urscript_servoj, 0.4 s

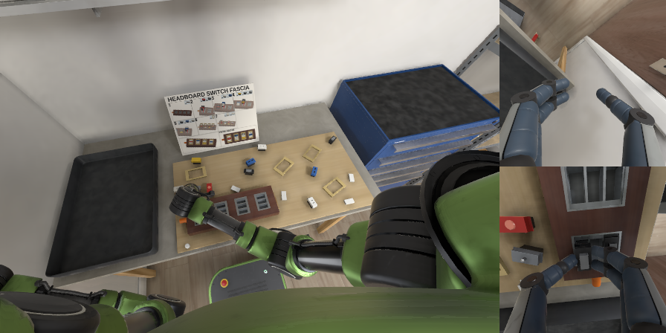R joints -51 10 92 -29 -77 -128, 422 128 73, -4 2 -100, -100 0 4, 17, tips 0 -16 144, 12 19 146, -12 19 146. L joints 63 -6 138 -44 -101 -122, 159 570 247, 2 24 -97, -75 64 14, 40, tips 0 29 146, 12 -28 147, -12 -28 147. Torso joints 709. Base. Head -14 59. Camera 98 -14 879, 50 -13 -86, -24 -97 0
servoj([-0.8870, 0.1689, 1.6048, -0.4975, -1.3403, -2.2409]) # right
rq_move(220) # right
set_thumb([0.000, -0.016, 0.144]) # right
set_index([0.012, 0.019, 0.146]) # right
set_middle([-0.012, 0.019, 0.146]) # right
servoj([1.1016, -0.1069, 2.4107, -0.7767, -1.7660, -2.1209]) # left
rq_move(174) # left
set_thumb([0.000, 0.029, 0.146]) # left
set_index([0.012, -0.028, 0.147]) # left
set_middle([-0.012, -0.028, 0.147]) # left
set_torso([0.709])
set_base([0.000, 0.000, 0.0000])
set_head([-0.2426, 1.0288])

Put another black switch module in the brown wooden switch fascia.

servoj([-0.8485, 0.1157, 1.6529, -0.4331, -1.2587, -2.2229]) # right
rq_move(250) # right
set_thumb([0.000, -0.005, 0.140]) # right
set_index([0.012, 0.010, 0.143]) # right
set_middle([-0.012, 0.010, 0.143]) # right
servoj([1.1015, -0.1059, 2.4088, -0.7767, -1.7658, -2.1206]) # left
set_thumb([0.000, 0.030, 0.146]) # left
set_base([0.000, 0.000, 0.0005])
set_head([-0.2398, 1.0290])
